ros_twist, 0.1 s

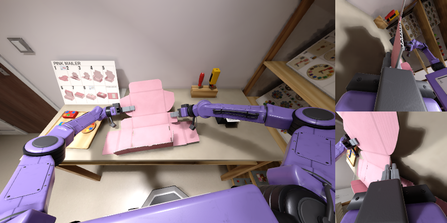R 543 -120 72, 42 67 -61, 38 -75 -55, 7. L 631 122 85, 5 -100 0, -70 -3 72, 7. Base. Camera 126 -13 616, 63 -11 -77, -17 -99 0

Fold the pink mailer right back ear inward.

right_twist: {linear: {x: 0.000, y: 0.000, z: 0.000}, angular: {x: -0.03, y: 0.01, z: -0.01}}
right_gripper: {position: 0.000}
left_twist: {linear: {x: 0.000, y: 0.000, z: 0.000}, angular: {x: 0.00, y: 0.00, z: 0.00}}
left_gripper: {position: 0.000}
cmd_vel: {linear: {x: 0.000, y: 0.000}, angular: {z: 0.00}}
